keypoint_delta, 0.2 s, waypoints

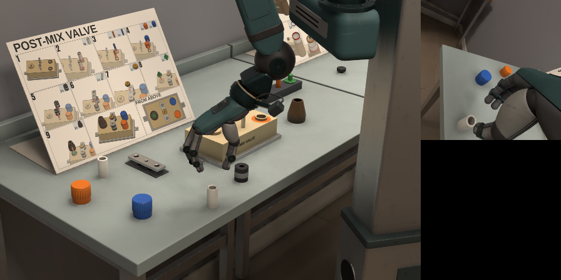R 14 635 1213, 0 100 0, -100 0 -8, 36, tips 15 22 124, 21 73 125, 4 73 125. Base. Camera 731, 1 43 90, 100 -1 0

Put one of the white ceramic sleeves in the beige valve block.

R500531499493499499509499500t500504499i500496500m500496500 B500500500
